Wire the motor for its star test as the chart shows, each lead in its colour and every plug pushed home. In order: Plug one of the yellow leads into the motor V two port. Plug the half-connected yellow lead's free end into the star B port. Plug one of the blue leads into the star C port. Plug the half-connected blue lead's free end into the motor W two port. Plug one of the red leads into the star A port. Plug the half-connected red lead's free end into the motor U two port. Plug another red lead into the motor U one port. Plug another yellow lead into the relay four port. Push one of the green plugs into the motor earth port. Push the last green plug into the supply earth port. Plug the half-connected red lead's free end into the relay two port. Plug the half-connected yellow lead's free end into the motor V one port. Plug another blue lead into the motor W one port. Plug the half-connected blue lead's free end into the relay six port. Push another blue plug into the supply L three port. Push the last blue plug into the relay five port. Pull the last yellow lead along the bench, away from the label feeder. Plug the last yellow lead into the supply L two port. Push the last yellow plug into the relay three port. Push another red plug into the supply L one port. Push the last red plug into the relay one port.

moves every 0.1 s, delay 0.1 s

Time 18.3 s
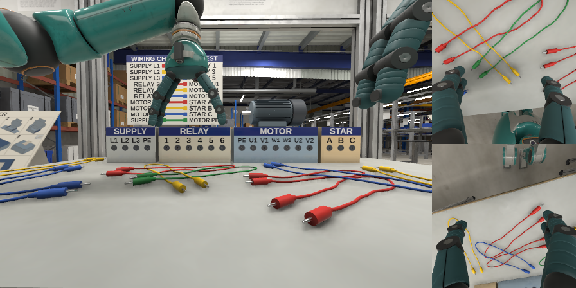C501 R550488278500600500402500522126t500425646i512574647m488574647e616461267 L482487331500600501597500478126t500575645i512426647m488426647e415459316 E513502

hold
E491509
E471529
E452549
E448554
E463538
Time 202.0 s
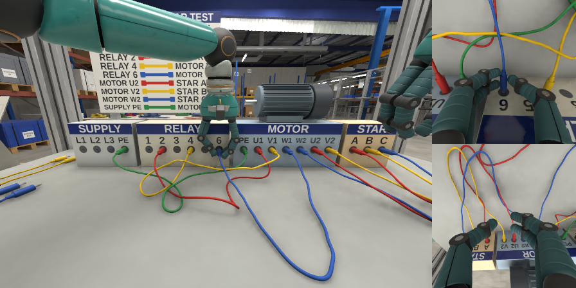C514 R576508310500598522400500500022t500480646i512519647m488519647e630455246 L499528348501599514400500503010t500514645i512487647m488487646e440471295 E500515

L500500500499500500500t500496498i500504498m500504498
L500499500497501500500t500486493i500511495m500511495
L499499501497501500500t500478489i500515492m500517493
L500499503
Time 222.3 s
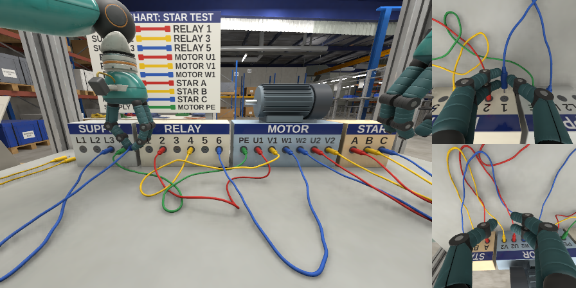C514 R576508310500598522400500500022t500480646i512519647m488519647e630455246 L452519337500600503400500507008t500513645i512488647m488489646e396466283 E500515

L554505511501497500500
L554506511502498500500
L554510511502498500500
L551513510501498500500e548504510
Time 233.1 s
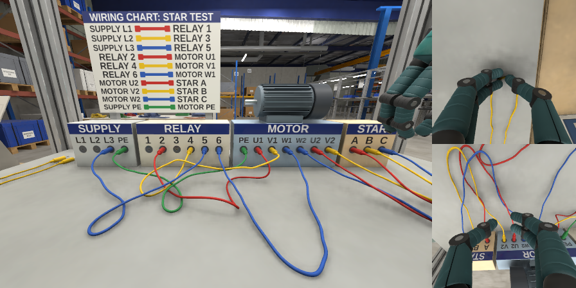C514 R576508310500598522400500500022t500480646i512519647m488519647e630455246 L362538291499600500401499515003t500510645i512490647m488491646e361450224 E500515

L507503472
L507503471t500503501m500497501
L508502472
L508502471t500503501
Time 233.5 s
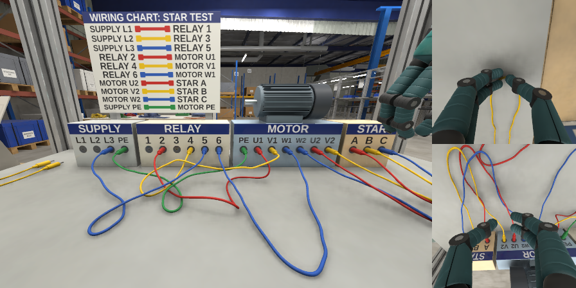C514 R576508310500598522400500500022t500480646i512519647m488519647e630455246 L365538281499600501401499515004t500511646i512490647m488491647e362444217 E500515

L508502471e504488481
L508502472
L508502472
L507502471
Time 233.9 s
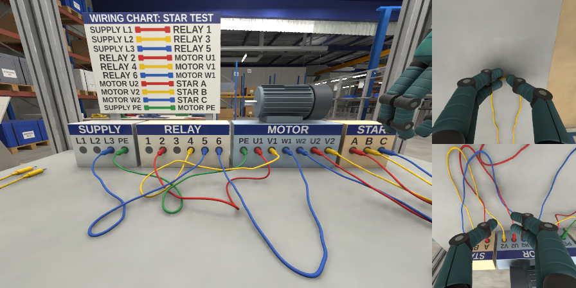C514 R576508310500598522400500500022t500480646i512519647m488519647e630455246 L368539269499600500401499515005t500512646i512490647m488490647e364439209 E500515

L507501473
L505495483
L502487493t500505500i500495500m500493500
L500476499t500508499i500491500m500491499
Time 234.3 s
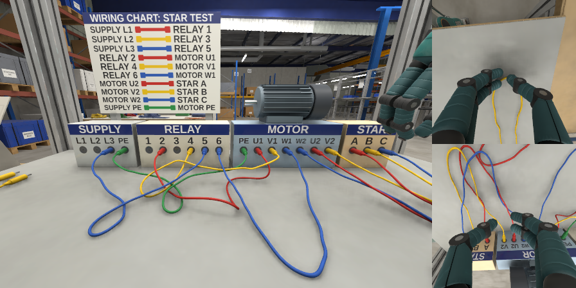C514 R576508310500598522400500500022t500480646i512519647m488519647e630455246 L371537260500600500401500514007t500514646i512490647m488489647e367433203 E500515

L500470501t500506499i500491500m500493499
L500479500m500496500
hold
hold
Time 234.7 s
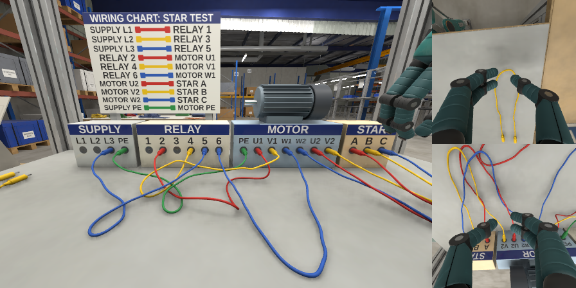C514 R576508310500598522400500500022t500480646i512519647m488519647e630455246 L370528260500600500401500514022t500520646i512482647m488481646e370430198 E500515

hold
hold
L501490508
L502482518500499500500
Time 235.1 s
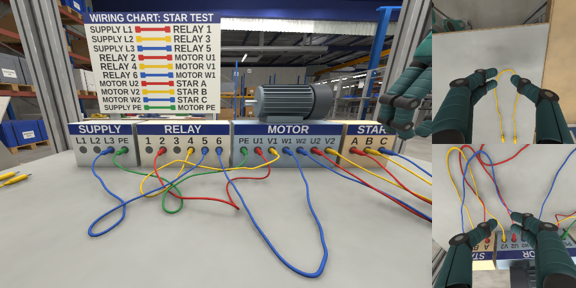C514 R576508310500598522400500500022t500480646i512519647m488519647e630455246 L371528260500600499401500514022t500520645i512481647m488481647e370430198 E500515

L503482533500498500500
L504487544500497499500
L504492550500496499500
L505497552500496500500
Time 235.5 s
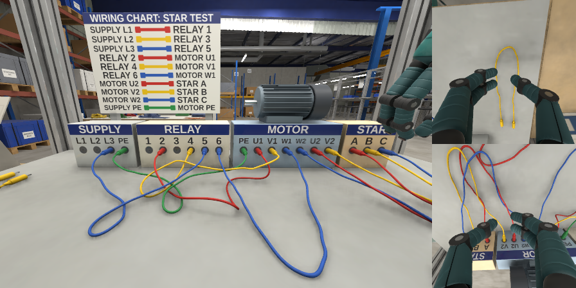C514 R576508310500598522400500500022t500480646i512519647m488519647e630455246 L372521276501600500401501511022t500520645i512481647m488481647e366434205 E500515

L505500552500496501500
L505502552501496501500
L505504552501496500500
L506505551500496500500
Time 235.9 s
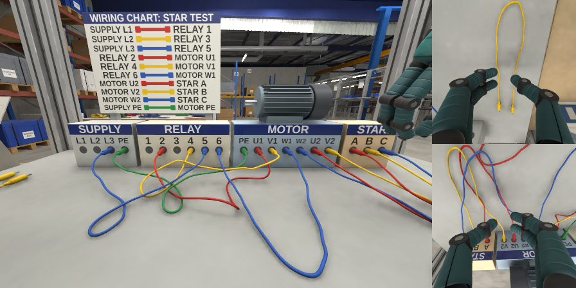C514 R576508310500598522400500500022t500480646i512519647m488519647e630455246 L374521298500600500400500505022t500520645i512481647m488481647e361448224 E500515

L506507551500497500500
L505508551501497501500e512525546
L505510551501496501500e517522546
L505511548500496501500e521521544
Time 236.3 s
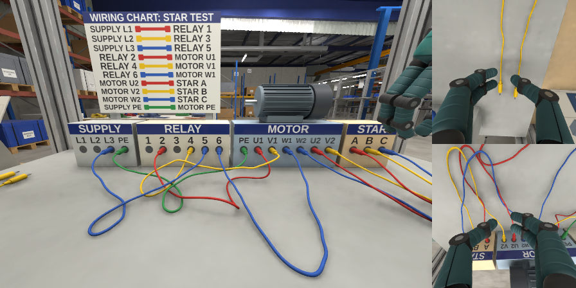C514 R576508310500598522400500500022t500480646i512519647m488519647e630455246 L376523320501600500400501500022t500520645i512481647m488481647e364461244 E500515

L504511537e520515536
L502512524501499501500
L500507511
L500503503
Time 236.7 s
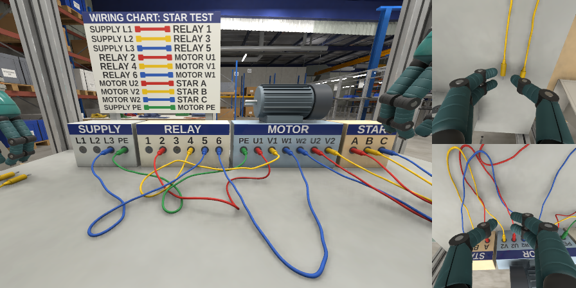C514 R576508310500598522400500500022t500480646i512519647m488519647e630455246 L377528334500600500400500496022t500520645i512481647m488481647e372468260 E500515

hold
L500500500500500500500
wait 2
L500505499500501500500
L500511498500502500500
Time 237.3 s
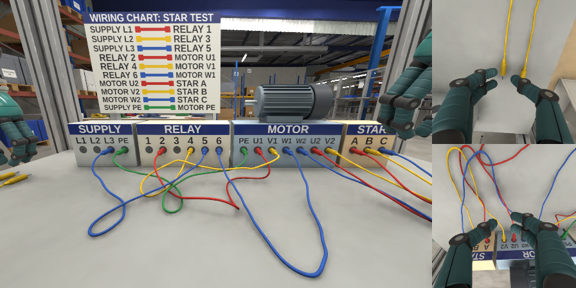C514 R576508310500598522400500500022t500480646i512519647m488519647e630455246 L377528335500600500400500497022t500520645i512481647m488481647e372469260 E500515

L500515498500502500500
L500517498500502500500
L500517499500502500500
L500516499
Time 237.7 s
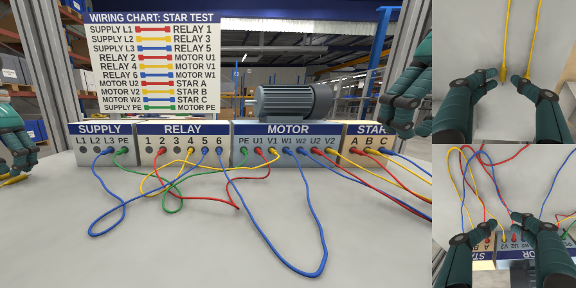C514 R576508310500598522400500500022t500480646i512519647m488519647e630455246 L377535334500600500400500500022t500520645i512481647m488481647e372471260 E500515

L500512499
L500508500
hold
hold
